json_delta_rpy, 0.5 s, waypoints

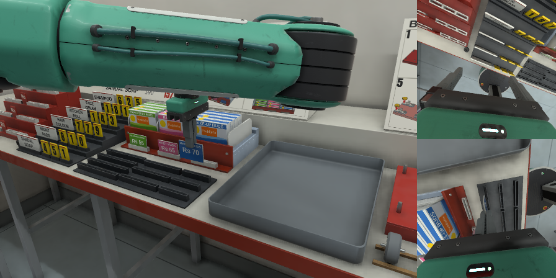R 474 -334 925, 0 0 -100, -97 23 0, 2. L 558 248 1102, 0 0 -100, 0 -100 0, 110. Base. Camera -194 -627 1226, 87 32 -38, 33 -94 -5

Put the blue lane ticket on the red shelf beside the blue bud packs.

{"right": {"position": {"x": 69.5, "y": -6.8, "z": -1.3}, "rotation": {"roll": 0.1, "pitch": -0.5, "yaw": 0.0}, "grip": 0.00}, "left": {"position": {"x": -0.5, "y": 0.3, "z": 0.2}}, "base": {"forward": 0.0, "left": 0.1, "turn_left": 0.0}}
